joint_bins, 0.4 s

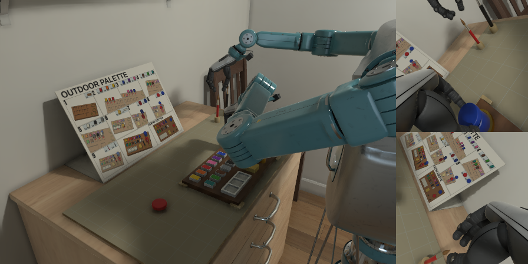R joints 83 43 -74 66 84 -55 -10, 652 -282 160, 0 0 -100, 87 50 0, 21, tips 15 29 124, 24 65 126, 6 65 125. L joints 63 -1 -76 86 21 -84 64, 488 -105 77, 0 0 -100, -97 25 0, 22, tips 16 -21 124, 15 -70 125, 6 -45 62. Torso joints 304. Base. Camera 88 742 554, 49 -75 -45, -84 -55 0

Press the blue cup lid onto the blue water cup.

128 127 128 126 129 128 127 56 128 128 128 128 128 128 128 128 128 124 127 126 122 124 135 128 17 128 127 128 128 129 128 128 128 128 128 128 128 128
